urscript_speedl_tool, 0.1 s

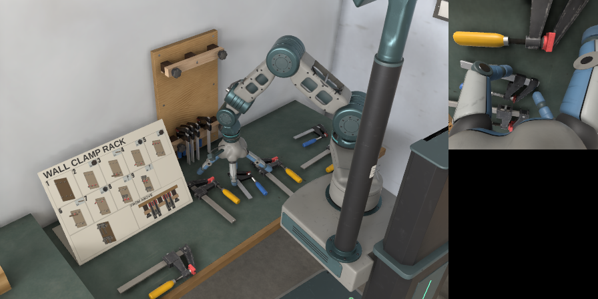R 40 1098 1278, 8 100 0, 3 0 100, 64, tips 0 -41 157, 124 0 138, 0 42 157, -125 0 138. Base. Camera 1119, 0 61 79, 100 0 0

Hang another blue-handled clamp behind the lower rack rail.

speedl(in_tool([0.011, 0.003, 0.001, 0.02, 0.00, 0.17]), a=5)
rq_move(153)
set_thumb([0.000, 0.000, 0.000])
set_index([0.000, 0.000, 0.000])
set_middle([0.000, 0.000, 0.000])
set_ring([0.000, 0.000, 0.000])
set_base([0.000, 0.000, 0.00])
